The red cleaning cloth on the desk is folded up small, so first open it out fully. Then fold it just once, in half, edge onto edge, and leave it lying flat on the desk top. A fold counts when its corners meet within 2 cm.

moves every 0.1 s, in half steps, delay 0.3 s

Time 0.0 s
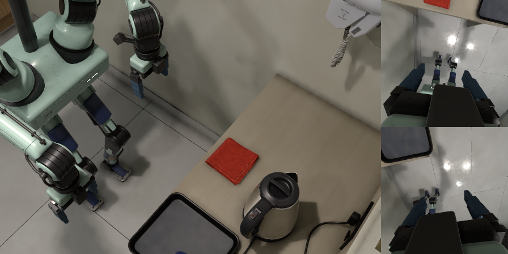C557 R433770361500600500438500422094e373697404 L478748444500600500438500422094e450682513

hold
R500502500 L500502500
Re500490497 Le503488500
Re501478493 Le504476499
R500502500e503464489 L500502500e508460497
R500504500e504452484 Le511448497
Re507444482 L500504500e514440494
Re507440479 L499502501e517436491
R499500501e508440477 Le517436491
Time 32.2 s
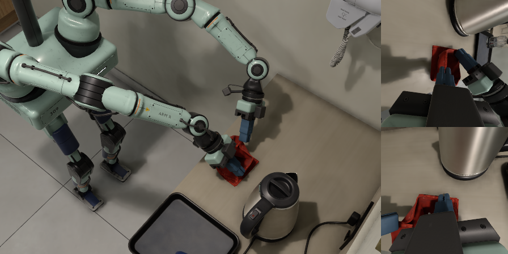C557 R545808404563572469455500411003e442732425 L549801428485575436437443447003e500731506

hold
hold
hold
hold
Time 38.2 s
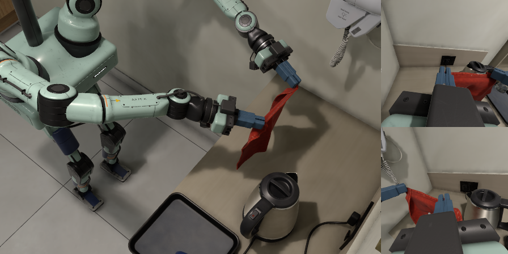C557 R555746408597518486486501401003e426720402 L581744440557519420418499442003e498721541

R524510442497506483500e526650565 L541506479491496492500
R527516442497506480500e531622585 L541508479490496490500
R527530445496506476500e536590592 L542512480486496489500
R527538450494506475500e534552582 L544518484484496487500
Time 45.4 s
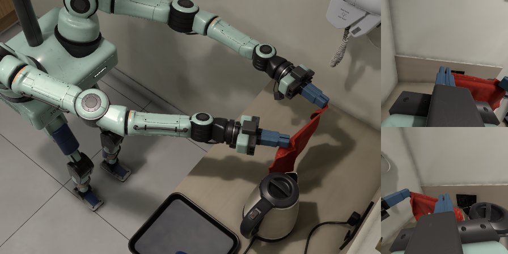C557 R571752397598497479479501402003e439748422 L600751427567499425425499433003e500750514

R434612533 L441612568511504508500
R425598538500508506500 L427600579511506508500
R418590546e443544446 L417596587513508510500
R413588548500508506500e447534451 L408594592513508510500
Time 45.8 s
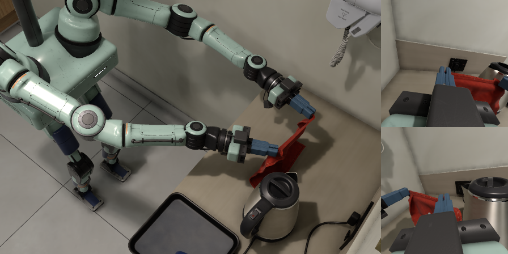C557 R566771401598502478478501402003e434759416 L595770431566504425425500434003e498761522

R411584550499508504500e453524456 L408588592513508507500
R411582547499510504500e460522466 L410584588510506507500
R415578546499510504500e469516475 L417578584
R418574543500512506500e476512482 L424574580506498503500
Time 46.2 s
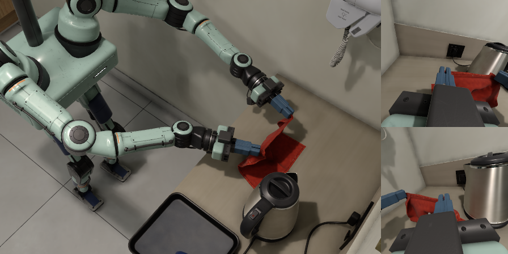C557 R555784410597503477477501403003e426768409 L582784442562511422422499438003e494766540

R420572544500512506500e483508489 L428570575503494500500
R421568543500512506500e487508493 L431564572501492499500
R422564541499512507500e489512497 L437560570500490497500
R425560538499512507500e497506500 L441554565499490496500
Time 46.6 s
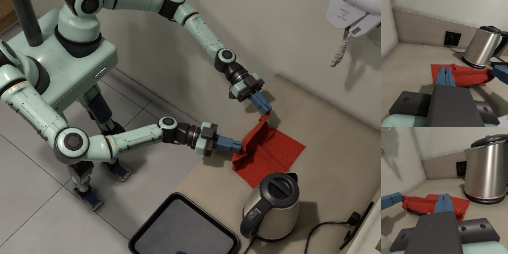C557 R543795419597504475475501403003e421770405 L568795453558515420419499441003e486772556

R435552531499512507500e500504503 L452546557
R448540521e501504504 L466536545500492497500
R463528509499510504500e500504503 L480524534
Re499504501
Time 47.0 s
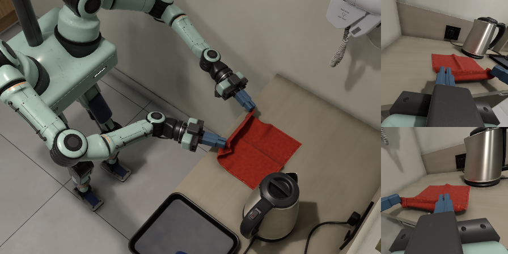C557 R534803427596506472472501404003e419772404 L558803461560515421420499440003e475781564

hold
hold
hold
hold
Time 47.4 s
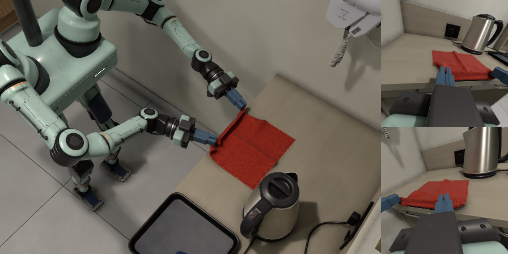C557 R527808432595508470469502405003e419772405 L552808466561513422421499438003e467786567

R494506486497506503540 L507504513503494500540
R494506486497506503540 L509504511503494500540
R496506493497504503540 L503502506501498499540
R499504501499500501540 L497502497501500499540
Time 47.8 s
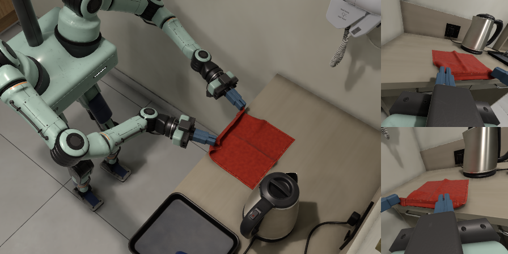C557 R526808432595508469469502405003e419772405 L551808466561513422421499438003e467786568

R499502501499500501540 L499500499500500500540
R500502500500500500516 L500500500500500500522
hold
hold
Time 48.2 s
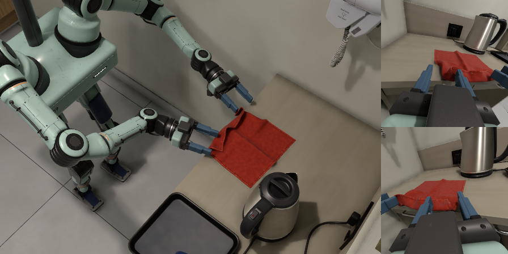C557 R525809431594508467467500406078e419772405 L552809468563513423423500436072e467786568

R500500500
hold
R499500501499500501500 L497500500501500499500
R490498507494500503500 L489500506504500496500
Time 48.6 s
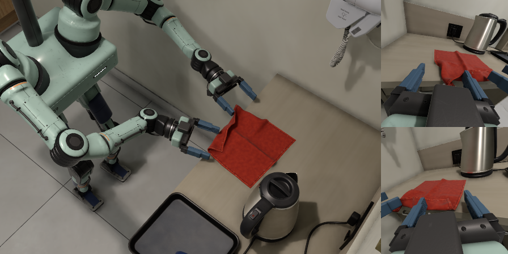C557 R525809431594508467467500406094e419773405 L552809468563513423423500436094e467786568

R480498517487500504500 L477498514508500491500
R461496534477500509500 L458496531517498483500
R445494547466500511500 L441494543524498476500
R439492553458500514500e510492504 L435494546530496467500
R446494548453500516500 L442494538532496465500
R465496535453500516500 L460496523534496463500
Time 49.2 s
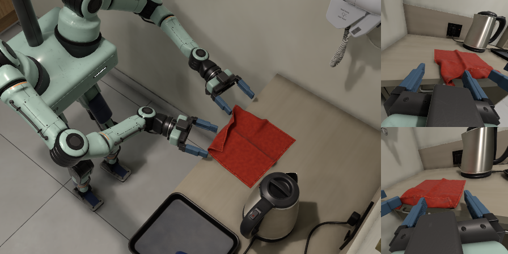C557 R524809432594508467467497406094e419772405 L550809469563514424423504436094e465786570

R482500521452500517500 L477500511535498462500e489494514
R493502510451500516500 L490502501535498462500e499496504
R499504507451500516500 L494504500535498462500e504498499
R499504504451500516500 L499504499535496462500
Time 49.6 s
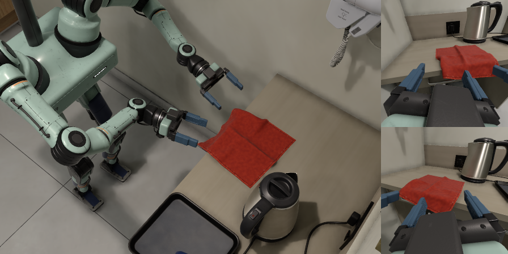C557 R515808440593508465469471409094e421770405 L541808476568515428427528438094e458783578

R499506501451500516500 L500506500537496463500
R497508500452500517500 L501508501537496463500e510498496
R496508499452500517500 L501506501535496462500
R496508499452500517500 L501508501535496462500
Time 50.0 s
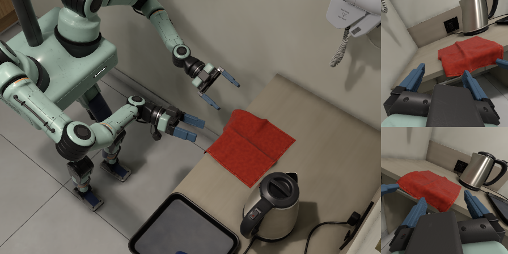C557 R514808441593507463472447420094e425767408 L539808476571513431436553444094e458783578

R496510499451500516500 L503510503535496462500
R494512497451500516500e517488517 L504512504534496463500
R496514496451500516500e516490515 L506514506535496465500
R493514493452500517500e514492514 L507514507534496463500
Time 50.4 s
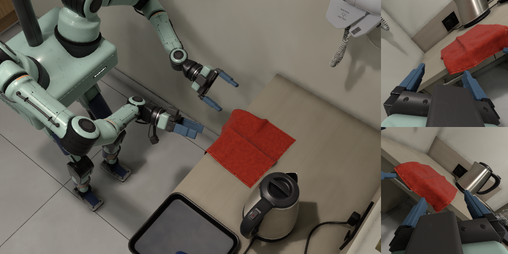C557 R513809441592505462478426436094e428764410 L539809477575511435450574455094e460783577

R493516493452500517500 L507516504537498463500
R493518493452500517500 L510518507535498462500e517496489
R491520492451500516500 L510520507537498463500e527488490
R491520492452500517500 L510520507534496463500e525490489
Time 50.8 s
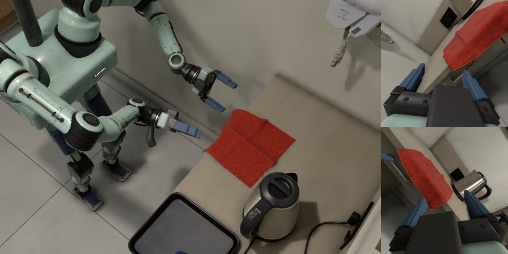C557 R513811441592503461485411458094e431762413 L540811477578508438467589470094e461783576

R491520492455500514500 L510520507532496465500e518498487
R494516492463500511500 L510516507525496472500
R496512493475500509500 L507512504520498480500
R497510494486500506500 L504508504
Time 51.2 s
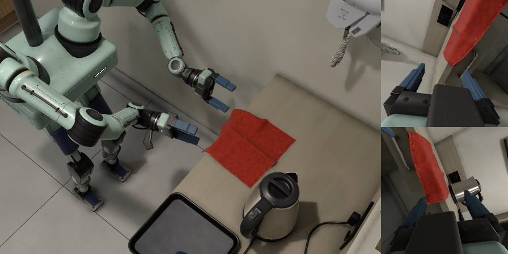C557 R511814440592501461494402482094e433761415 L542814478580504441486598487094e464782575

L501504501506500494500
R499502499496500501500
R500500500
hold
